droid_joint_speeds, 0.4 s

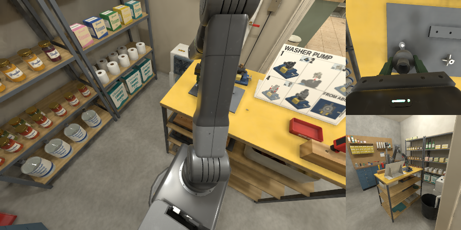R joints -29 37 90 -5 45 27, 543 179 965, 15 1 -99, 9 -100 0, 54. Torso joints 487. Base. Head 29 54. Camera -105 36 1518, 51 28 -81, 48 -88 0

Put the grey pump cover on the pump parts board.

[0.00, 0.03, 0.02, 0.00, -0.05, 0.00, 0.63, 0.000, 0.000, 0.000, 0.000, 0.00, 0.00]
